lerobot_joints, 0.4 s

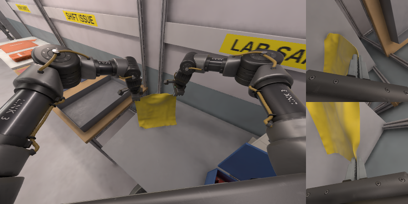R joints 96 26 -106 83 -66 -8 54, 657 -217 1045, 31 2 -95, 95 5 31, 3. L joints 100 2 -115 76 -65 -2 78, 639 54 1043, 31 2 -95, 95 5 31, 2. Torso joints 851. Base. Head -6 47. Camera 130 -8 1546, 68 -7 -73, -10 -100 0
{"right_j1.pos": 96.2, "right_j2.pos": 25.8, "right_j3.pos": -106.2, "right_j4.pos": 83.1, "right_j5.pos": -66.4, "right_j6.pos": -7.7, "right_j7.pos": 54.1, "right_grip.pos": 2, "left_j1.pos": 100.1, "left_j2.pos": 1.9, "left_j3.pos": -114.9, "left_j4.pos": 76.1, "left_j5.pos": -64.7, "left_j6.pos": -2.1, "left_j7.pos": 78.3, "left_grip.pos": 2, "t1.pos": 850.8, "forward.pos": 0.0, "left.pos": 0.0, "turn_left.pos": 0.0, "pan.pos": -5.6, "tilt.pos": 46.9}

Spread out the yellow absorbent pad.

{"right_j1.pos": 99.3, "right_j2.pos": 26.6, "right_j3.pos": -105.3, "right_j4.pos": 75.6, "right_j5.pos": -59.1, "right_j6.pos": -14.3, "right_j7.pos": 47.5, "right_grip.pos": 4, "left_j1.pos": 102.5, "left_j2.pos": -4.4, "left_j3.pos": -117.9, "left_j4.pos": 59.0, "left_j5.pos": -57.7, "left_j6.pos": -5.3, "left_j7.pos": 67.7, "left_grip.pos": 0, "t1.pos": 850.6, "forward.pos": 0.3, "left.pos": 0.0, "turn_left.pos": 0.0, "pan.pos": -5.6, "tilt.pos": 46.9}
